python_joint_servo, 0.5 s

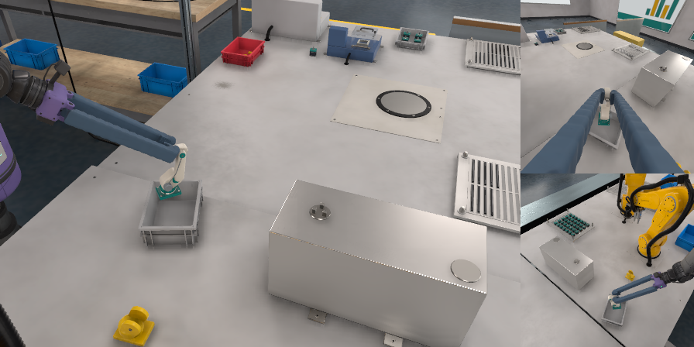R joints 16 35 139 117 48 7, 701 90 261, 57 52 -63, 67 -74 0, 18. Torso joints 205. Camera 1256 -675 912, -28 73 -63, 93 37 0
arm.servo_j([0.278, 0.609, 2.428, 2.047, 0.838, 0.121])
arm.gripper.move(0.018)
torso.move(0.205)

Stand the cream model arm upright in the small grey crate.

arm.servo_j([0.281, 0.677, 2.433, 2.100, 0.873, 0.037])
arm.gripper.move(0.000)
